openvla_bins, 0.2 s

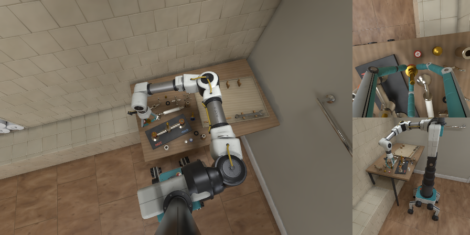R -187 26 1114, 1 36 93, 37 -87 33, 28, tips 0 -19 198, 18 11 199, -18 11 199. Base. Camera 1864, 0 -36 -93

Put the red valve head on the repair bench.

126 130 144 128 140 158 19 128 128 128 128 128 128 128 128 128 128 128 128
